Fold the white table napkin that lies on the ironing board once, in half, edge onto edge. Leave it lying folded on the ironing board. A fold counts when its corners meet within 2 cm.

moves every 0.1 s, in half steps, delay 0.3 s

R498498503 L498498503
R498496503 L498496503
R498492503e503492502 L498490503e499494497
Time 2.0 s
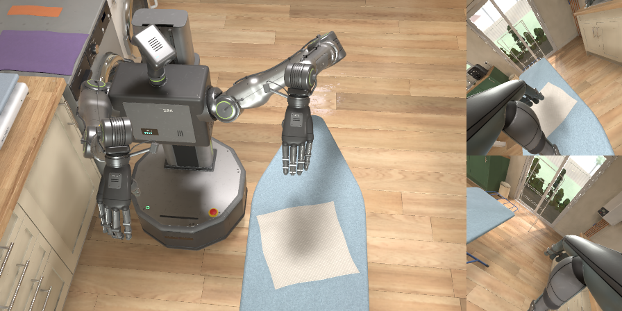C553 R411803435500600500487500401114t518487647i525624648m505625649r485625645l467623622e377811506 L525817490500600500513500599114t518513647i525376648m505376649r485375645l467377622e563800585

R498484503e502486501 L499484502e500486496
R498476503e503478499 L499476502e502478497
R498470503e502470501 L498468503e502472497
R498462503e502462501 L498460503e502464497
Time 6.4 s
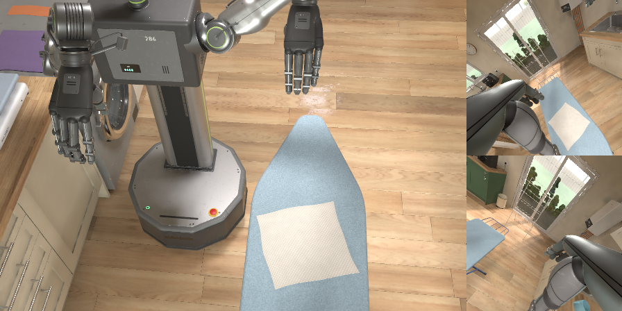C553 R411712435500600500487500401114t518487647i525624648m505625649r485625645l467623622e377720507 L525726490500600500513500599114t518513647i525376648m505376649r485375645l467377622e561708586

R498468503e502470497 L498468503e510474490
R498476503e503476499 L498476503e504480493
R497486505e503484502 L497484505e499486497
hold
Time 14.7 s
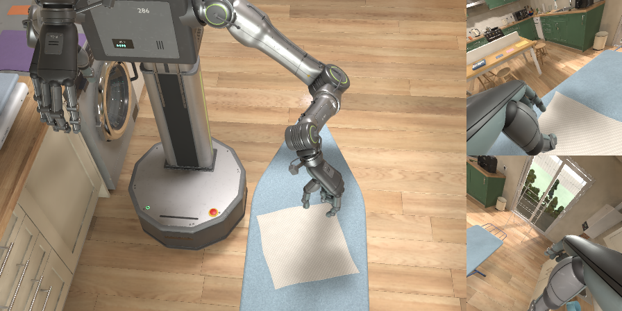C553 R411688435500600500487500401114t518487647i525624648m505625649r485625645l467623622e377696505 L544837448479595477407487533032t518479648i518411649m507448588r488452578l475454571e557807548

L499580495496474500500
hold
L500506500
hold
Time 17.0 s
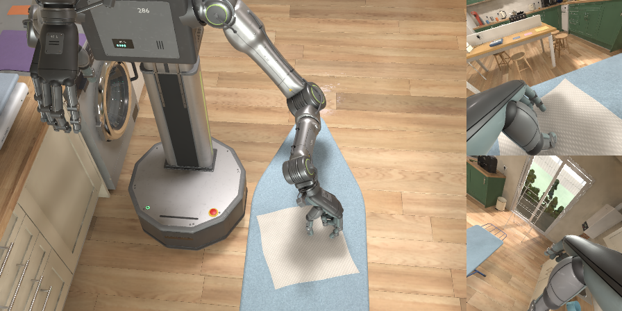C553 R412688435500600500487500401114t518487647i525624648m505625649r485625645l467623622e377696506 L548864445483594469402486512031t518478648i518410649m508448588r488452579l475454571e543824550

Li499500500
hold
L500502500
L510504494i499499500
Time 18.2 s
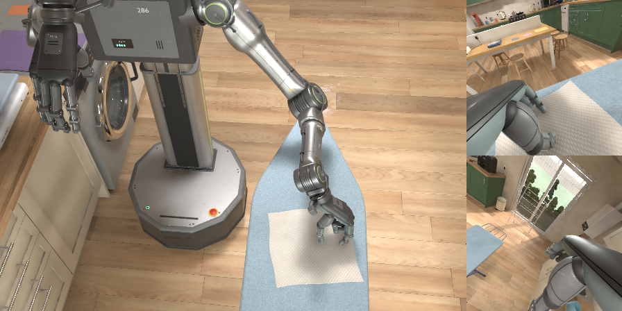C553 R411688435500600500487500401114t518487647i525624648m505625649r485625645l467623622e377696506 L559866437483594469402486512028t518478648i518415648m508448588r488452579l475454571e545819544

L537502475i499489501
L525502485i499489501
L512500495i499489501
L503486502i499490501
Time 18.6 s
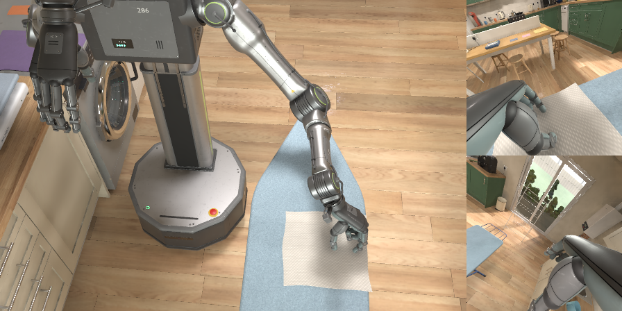C553 R411688435500600500487500401114t518487647i525624648m505625649r485625645l467623622e377696506 L567865432483594469402486512029t518478648i518414649m508448588r488452579l475454571e545816540

L501468505501498503500
L510454519500500507500
L520450533501500514500i501505499
L539462544502500520500i501507499
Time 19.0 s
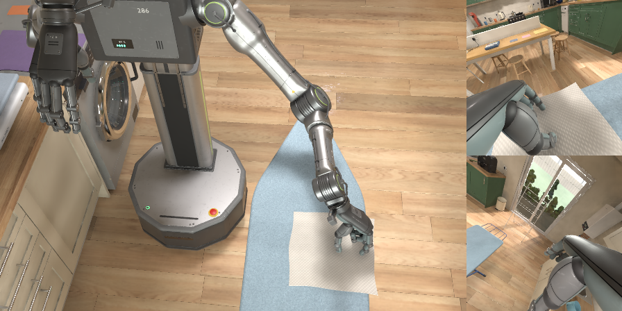C553 R411688434500600500487500401114t518487647i525624648m505625649r485625645l467623622e377696506 L569864431483594469402486511035t518478648i517403650m508448588r488452579l475454571e546813538

L552474542503500523500i501507499
L560484540502500524500i500503500
L566492538502500524500
L577506547502500532500
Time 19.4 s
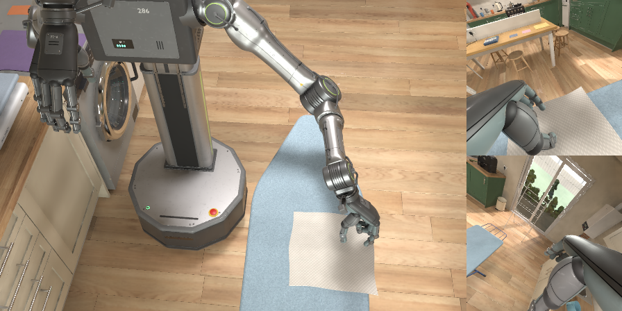C553 R411688435500600500487500401114t518487647i525624648m505625649r485625645l467623622e377697505 L575857436474592470403476511032t518478648i518409649m508448588r488452579l475454571e556806543

L583524555505500540500
L571538553504500541500
L547548543503500539500
L522548529503500534500
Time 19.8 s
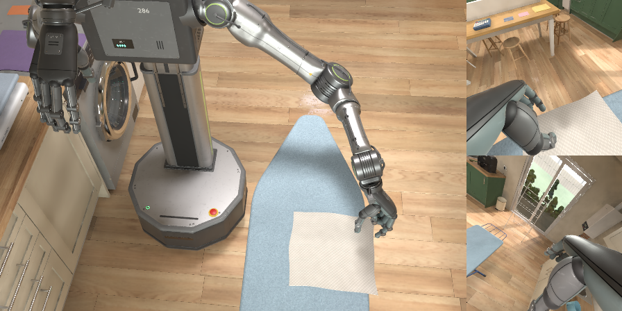C553 R411688434500600500487500401114t518487647i525624648m505625649r485625645l467623622e377697505 L585858443460587472408461510031t518478648i518410649m508448588r488452579l475454571e562799546

L503542518502500532500
L493530508504500530500
L488522505503500523500
L488512505502500513500
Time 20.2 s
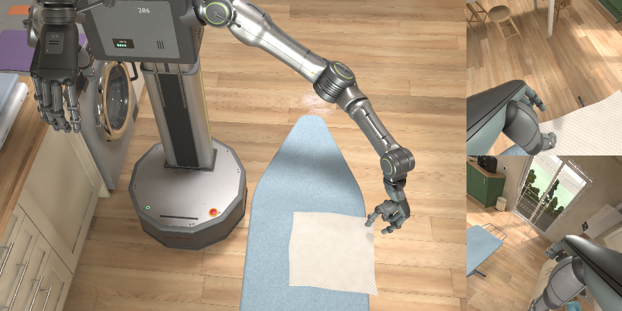C553 R412688435500600500487500401114t518487647i525624648m505625649r485625645l467623622e377697505 L593867450437574474423437509031t518478648i518410649m508448588r488452579l475454571e562794541

hold
hold
L497494505
hold
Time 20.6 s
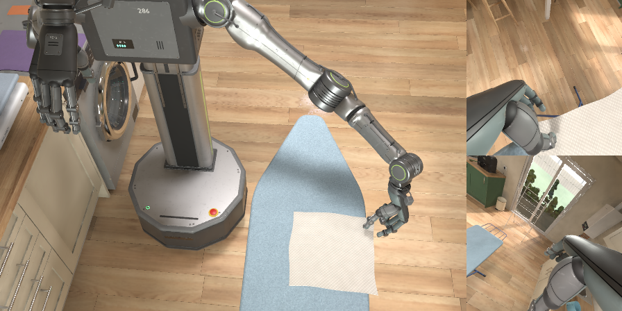C553 R411688434500600500487500401114t518487647i525624648m505625649r485625645l467623622e377697505 L591870450430567475430429509031t518478648i518410649m508448588r488452579l475454571e558793533

L494496503500500500500t500501500
L484500504500504500500
L473502507500506500500
L464502509500506500500
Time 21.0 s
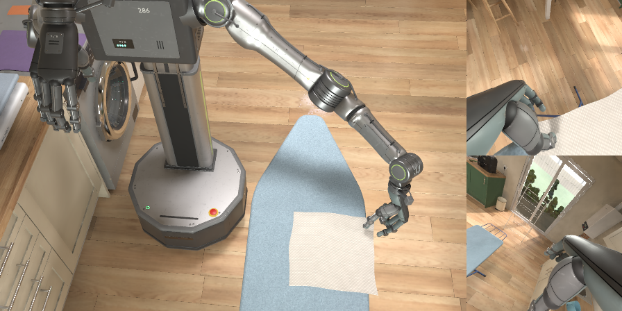C553 R411688435500600500487500401114t518487647i525624648m505625649r485625645l467623622e377697505 L592870450430567475430429508031t518478648i518410649m508448588r488452579l475454571e558793533

L463498511t500498500i500502500
L474494508t500497500i500503500r500500499
Lt500500501i500500501r501500500
L496492502t500497500i500502500r501500500
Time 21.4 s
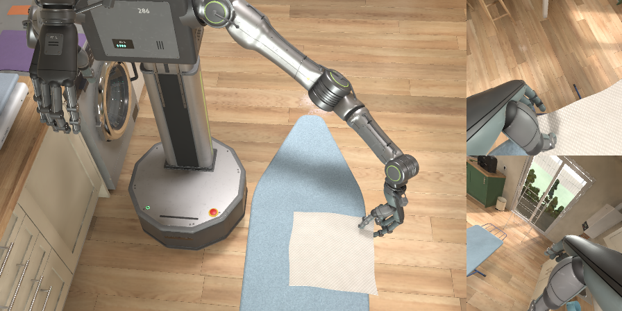C553 R411688435500600500487500401114t518487647i525624648m505625649r485625645l467623622e377697505 L586871451429567478430429510032t518479648i518410649m508448588r488452579l475454571e559796537

L499492502t500495500i500505500r500500501
L501492503t500499500i500502500r499500500
L505492503t500496499i500505499m500500499r499500499l500500499
L507492504t499500500i500501500m499500500r499500500l499500500
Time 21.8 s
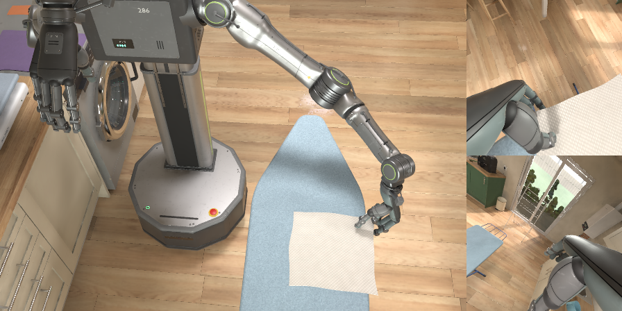C553 R411688435500600500487500401114t518487647i525624648m505625649r485625645l467623622e377697505 L585871451429567478430429511027t518475648i518413649m508448588r489452579l475454571e560797539

L505492503t500496500i500504500
L501492503i500504500m500500501l500500501
L498492503t500496500i500505500r501500500l501500500
L498490503t500496500i500505500
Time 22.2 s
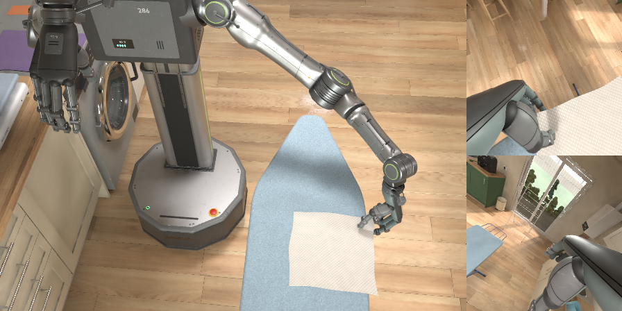C553 R411688435500600500487500401114t518487647i525624648m505625649r485625645l467623622e377697505 L587870451429567478430429511023t518473648i518416649m507448588r488452578l474454571e560796538

L502490504t500494500i500505500
L502490504t500496500i500505500
L502490504t500496500i500505500
L501492503t500496500i500505500
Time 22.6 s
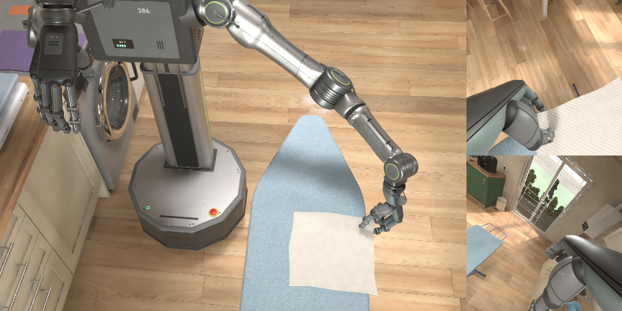C553 R411688435500600500487500401114t518487647i525624648m505625649r485625645l467623622e377697505 L587869451429567478430429511014t518468648i518422649m508448588r489452579l475454571e560795537

L502494501t500496500i500505500
L501494503t500496500i501505500
L501494503t500496500i501506500
L501494503t500496500i501506500
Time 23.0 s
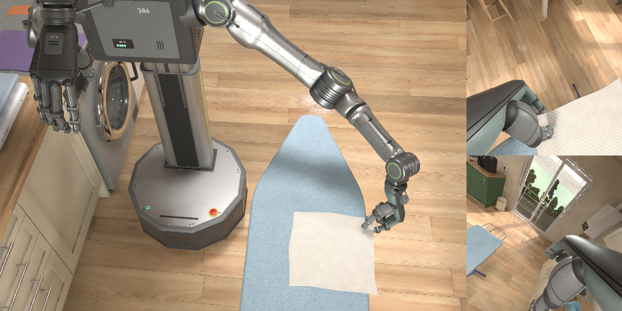C553 R411688435500600500487500401114t518487647i525624648m505625649r485625645l467623622e377697505 L588868450429567478430429511006t518462648i519429649m508448588r489452579l475454571e560794536

Lt499496500i500506500
L498496503t500495500i501506500
L497492505500500496500t500495500i501506499
L494482506498500487500t500495500i501506498
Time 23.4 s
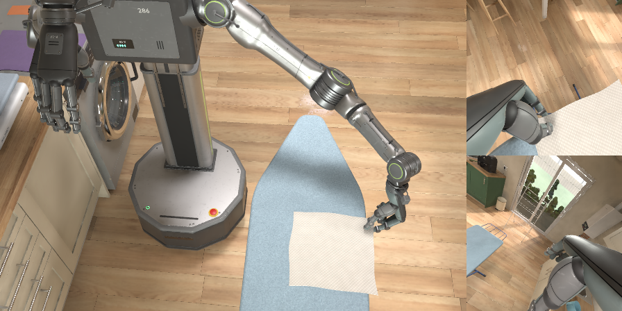C553 R411688435500600500487500401114t518487647i525624648m505625649r485625645l467623622e377697505 L589868450429567478430429511000t518458648i519435650m508448588r489452579l475454571e559794535

L492474507498500480500t500497499i500503499
L485468505496500475500t501492497i501508497m500500499r500500499l500500499
L481460505494500471500t501487496i502513496m500500496r500500496l500500497
L474458506492500465500t502485495i503515495l501500497
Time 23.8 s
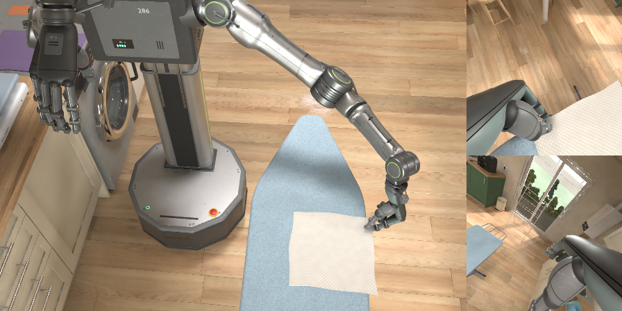C553 R411688434500600500487500401114t518487647i525624648m505625649r485625645l467623622e377697505 L589867450432570478427432511000t518456649i520438650m508448588r489452579l475454571e560794538

L465458508494500462500t501485495m500500496r500500496l501499497
L458464508494500459500t501484495i502514495m500500496r500500497l501499497
L454466508494500459500t500483495i501513495m500500496r500500497l501499497
L448472509492500458500m500500496r499500497l500499497
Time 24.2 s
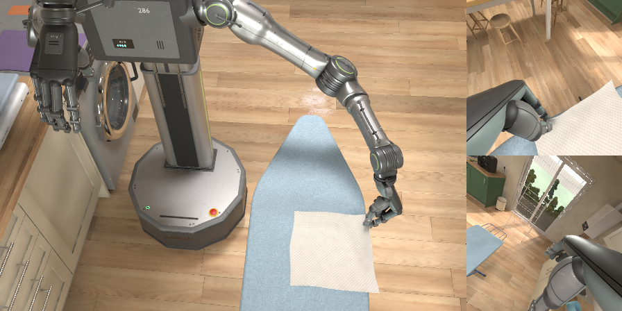C553 R411688435500600500487500401114t518487647i525624648m505625649r485625645l467623622e377696505 L586861451450583475414451513000t519456649i522443648m508448584r489452575l475453567e566795553

L446478510493502457500t502483495m500500496r499499497l500500497
L441484510493502457500m500500496r500499497l500500497
L437488509493500457500i502513495m500500497r500499497l500499498
L431494511493500457500t504482494m500499498r500499498l500499498
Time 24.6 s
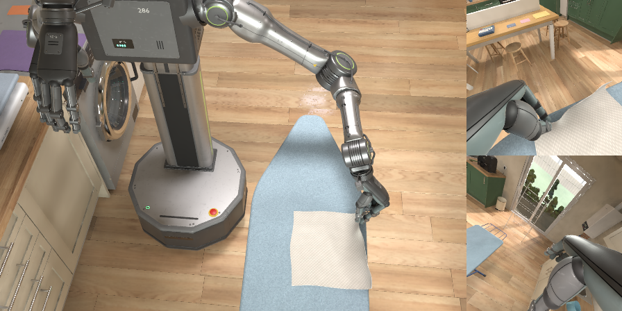C553 R411688435500600500487500401114t518487647i525624648m505625649r485625645l467623622e377696505 L578856452473592471404477514000t516455649i520443648m508448579r488452571l475452564e566800559

L426498512495500458500m500499498r499499498l500499499
L421504512495500458500m500498499r499498499l500499499
L419508513495498458500m500499499
L416514514494498459500r500498499
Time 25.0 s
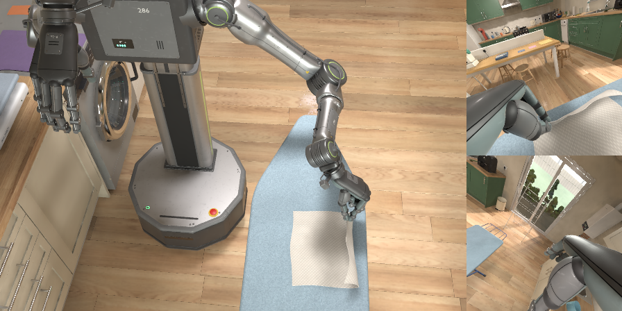C553 R411688435500600500487500401114t518487647i525624648m505625649r485625645l467623622e377696505 L568854454499594467401504515000t515456649i521444648m508447575r488451568l474451561e557813561

L413516514495498460500
L413518514496500463500
L413520514497500466500
L418520515497500473500
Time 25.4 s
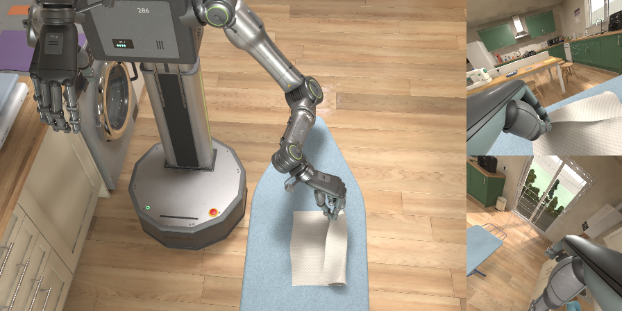C553 R411688435500600500487500401114t518487647i525624648m505625649r485625645l467623622e377696506 L555856456522590463405529514000t514455649i521444648m508446575r488449567l474450560e537833562

L423522513498500480500
L441518510
L465514508
L486506504
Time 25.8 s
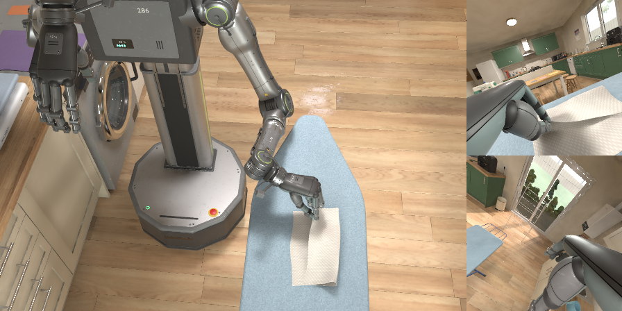C553 R411688435500600500487500401114t518487647i525624648m505625649r485625645l467623622e377696506 L541859458537584461412545513000t514455649i521444648m508446574r488449566l474450560e515846565

hold
hold
hold
hold
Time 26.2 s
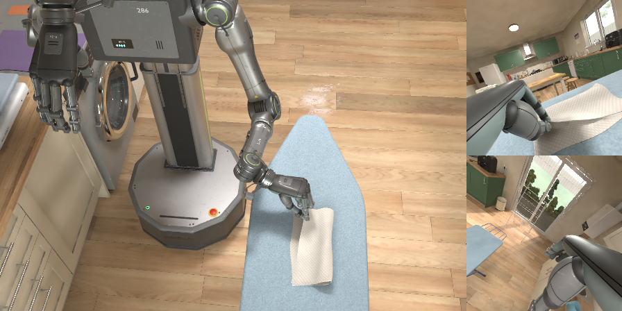C553 R411688435500600500487500401114t518487647i525624648m505625649r485625645l467623622e377696506 L537861458539583461413547513000t514455648i521444648m508446574r488449566l474450560e509848566

Lt506483495
hold
L498498503
hold
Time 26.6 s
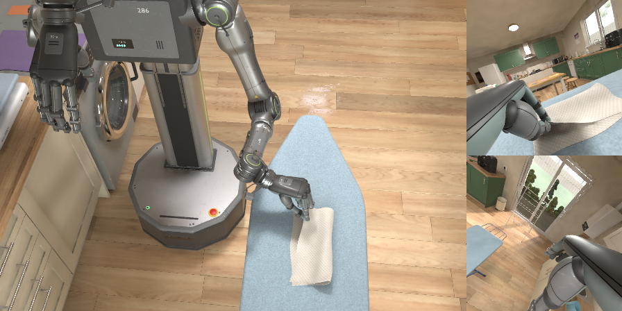C553 R411688435500600500487500401114t518487647i525624648m505625649r485625645l467623622e377696506 L537861458539583461413547513000t513454648i521444648m508446574r488449566l474450560e509848566

hold
hold
hold
hold
